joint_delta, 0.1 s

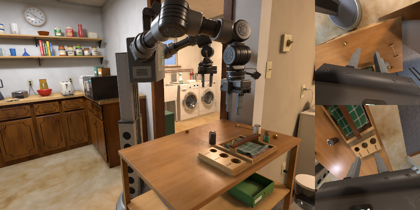R joints 112 58 -125 90 -75 12 -90, 506 -507 1094, 0 1 -100, 50 -86 -1, 40. L joints 111 -5 -105 100 -70 18 118, 440 -36 1144, 0 0 -100, 97 22 0, 38. Torso joints 881. Base. Camera 345 -1222 1273, -19 96 -21, 98 19 -4

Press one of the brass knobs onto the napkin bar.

R500498501499499501505500 L500502500501500499500500 B500500451
